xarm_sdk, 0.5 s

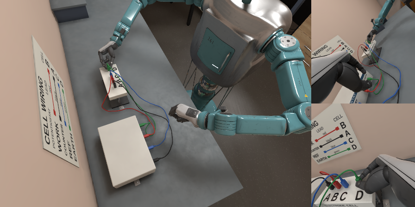R 643 -249 1011, 34 84 -42, 92 -39 -3, 0, tips 16 36 124, 16 57 125, 7 45 62. L 547 185 1046, 15 -31 -94, -42 84 -34, 13, tips 15 -27 125, 15 -66 125, 7 -44 74. Base. Camera 832 373 1711, -33 -38 -87, -81 58 6
right.set_servo_cartesian([643.5, -248.8, 1011.3, -176.4, -65.0, 63.8])
right.set_gripper_position(2)
right.move_thumb(16.2, 35.5, 123.6)
right.move_index(16.0, 56.6, 125.1)
right.move_middle(6.8, 44.9, 62.5)
left.set_servo_cartesian([546.8, 185.1, 1045.8, -160.0, 0.1, -153.6])
left.set_gripper_position(115)
left.move_thumb(14.9, -27.1, 124.7)
left.move_index(15.4, -66.3, 125.1)
left.move_middle(6.6, -43.8, 74.2)
base.move(0.0, 0.0, 0.0)

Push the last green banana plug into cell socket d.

right.set_servo_cartesian([643.1, -248.8, 1016.9, -176.0, -64.8, 63.4])
right.set_gripper_position(1)
right.move_thumb(18.4, 64.1, 110.5)
right.move_index(21.4, 28.4, 110.7)
right.move_middle(6.7, 45.0, 62.4)
left.set_servo_cartesian([546.4, 185.2, 1046.1, -160.0, 0.2, -153.6])
left.set_gripper_position(113)
left.move_thumb(14.7, -27.2, 124.7)
left.move_index(15.3, -66.1, 125.0)
left.move_middle(6.5, -43.8, 74.4)
